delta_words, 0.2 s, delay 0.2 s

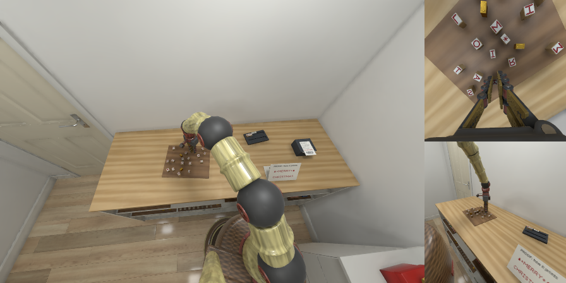R -134 931 530, 1 100 -1, -80 1 60, 11. Base. Camera 1833, 0 84 55, 100 0 0

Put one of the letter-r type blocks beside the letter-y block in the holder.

R right 1 near 1 tipaway 0 open 5 B500500500
